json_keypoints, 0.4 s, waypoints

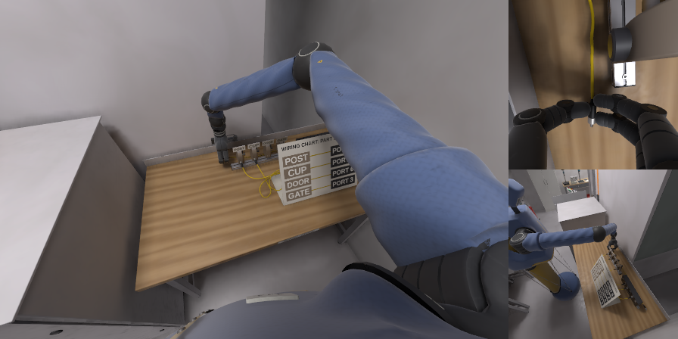R 890 -48 35, 0 -1 -100, -99 11 0, 5, tips 0 -16 158, 15 9 160, -15 14 159. Base. Head -15 48. Camera 136 -24 768, 64 -17 -75, -26 -97 0
{"arm": {"points": [889.5, -46.9, 154.5, 902.0, -48.9, 34.6, 877.4, -46.2, 34.5], "thumb": [0.0, -15.6, 158.0], "index": [15.2, 9.4, 160.0], "middle": [-15.2, 13.8, 159.5]}, "base": [0.0, 0.0, 0.000], "head": [-0.262, 0.839]}

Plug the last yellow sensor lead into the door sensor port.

{"arm": {"points": [880.8, -26.3, 217.4, 903.5, -22.7, 99.2, 883.8, -20.4, 97.2], "thumb": [0.0, -8.7, 154.1], "index": [15.2, 2.6, 156.5], "middle": [-15.2, 7.9, 156.5]}}
